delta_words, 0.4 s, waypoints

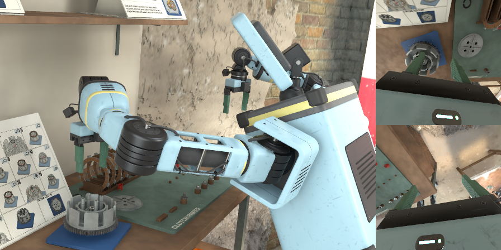R 222 379 1901, 0 100 0, 67 0 74, 110. L -222 438 1253, 1 100 0, 68 0 74, 65. Base. Camera 602, 2 24 97, 100 -9 0

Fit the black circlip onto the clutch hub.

R right 0 L left 11 up 2 away 29 ccw 20 close 4 B500500500
